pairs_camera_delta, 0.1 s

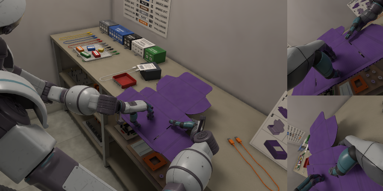R 173 130 1221, -74 -20 65, 66 0 75, 69, tips 22 14 154, 30 103 154, 6 103 155. L 3 129 1251, 28 64 72, -80 57 -20, 50, tips 22 -23 154, 30 -94 155, 6 -93 154. Base. Camera 1697, 6 -82 -57

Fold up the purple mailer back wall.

R: position x=-7 y=-6 z=+10 rotation rx=+0.1 ry=+0.1 rz=+0.1 grip=-1 thumb thumb_x=+0 thumb_y=+0 thumb_z=+0 index index_x=+0 index_y=-1 index_z=+0 middle middle_x=+0 middle_y=+0 middle_z=+0 | L: position x=+2 y=+5 z=+5 rotation rx=+0.2 ry=+0.0 rz=-0.1 thumb thumb_x=+2 thumb_y=+0 thumb_z=+0 index index_x=+0 index_y=+0 index_z=+0 middle middle_x=+0 middle_y=+0 middle_z=+0 | base forward=+0 left=+0 turn_left=+0.0
